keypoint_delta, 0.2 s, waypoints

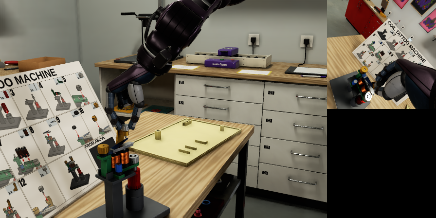R -71 206 640, 0 100 0, -96 0 27, 9, tips 12 28 104, 20 49 105, 5 49 105, -8 36 47, -18 35 43. Base. Camera 402, 0 27 96, 100 0 0

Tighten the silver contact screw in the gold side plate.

R500500500491499501508499497t501505499i499498500m500498500r500500500l501499501 B500500500
